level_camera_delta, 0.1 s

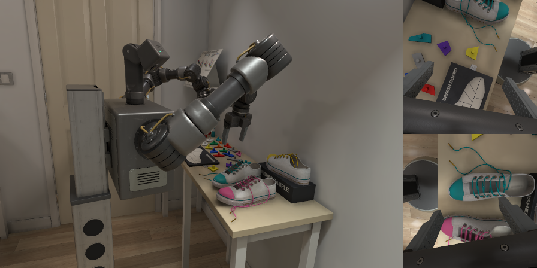R 146 287 1046, -12 97 19, 82 -1 58, 88. L 50 262 1340, 24 86 -44, -89 0 -46, 110. Base. Camera 507, 1 25 97, 100 -4 0

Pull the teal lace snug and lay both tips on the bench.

R540483462502512503522 L500500500 B500500500
